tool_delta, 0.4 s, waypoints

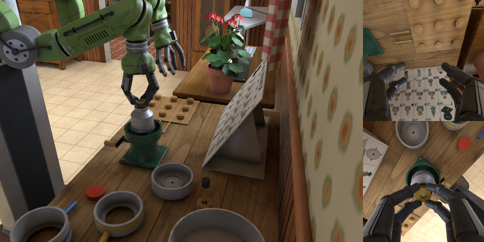R -121 374 804, 0 100 0, -93 0 -37, 9, tips 19 -13 146, 18 12 146, -18 10 145, -18 -11 145. L -26 368 1081, 30 94 -15, 43 0 90, 69, tips 19 43 146, 18 -43 146, -18 -43 146, -18 42 146. Base. Camera 574, 0 48 88, 100 -1 0

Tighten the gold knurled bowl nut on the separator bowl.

R500500500500500610491t499510495i500487494m500489495r500512495 L500499500t500500500i500499500m500500500r500500500 B500500500
